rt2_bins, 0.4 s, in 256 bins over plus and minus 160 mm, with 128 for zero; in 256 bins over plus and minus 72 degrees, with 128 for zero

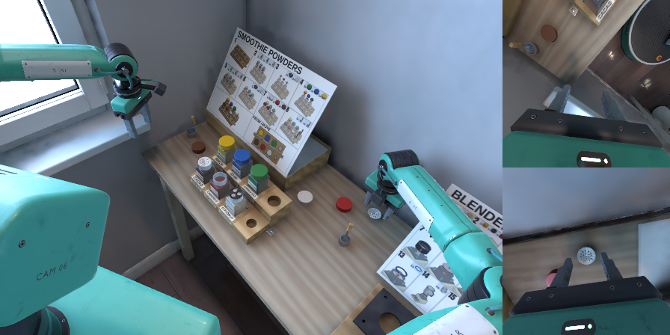R 706 -388 839, 9 -5 -99, -49 -87 0, 56. L 615 329 991, 0 0 -100, -100 -1 0, 62. Base. Camera 64 -219 1624, 62 22 -75, 36 -93 2

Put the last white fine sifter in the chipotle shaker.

0 129 128 122 128 128 128 126 128 128 128 128 128 128 112 128 128 128
